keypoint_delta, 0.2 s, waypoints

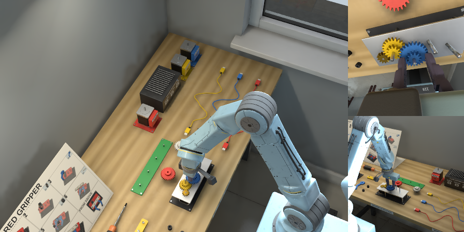R 9 1510 799, -1 100 1, 44 0 90, 33. Camera 1603, -3 81 58, 100 4 0

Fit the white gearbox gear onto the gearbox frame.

R500483502497500495502500506
